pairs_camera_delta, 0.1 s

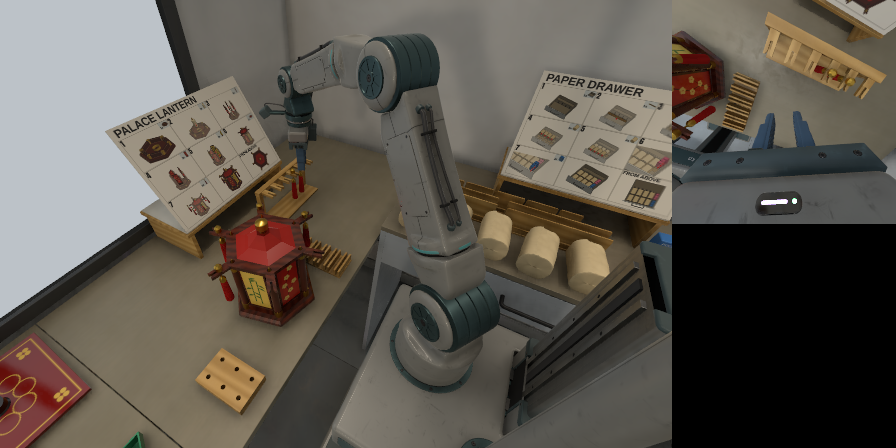R -97 -175 887, -2 72 69, 1 -69 72, 25. Base. Camera 1525, 1 -72 -70

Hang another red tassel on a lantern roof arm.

position x=-7 y=-24 z=+34 rotation rx=+0.4 ry=+6.7 rz=+6.5 | base forward=+0 left=+0 turn_left=+0.0
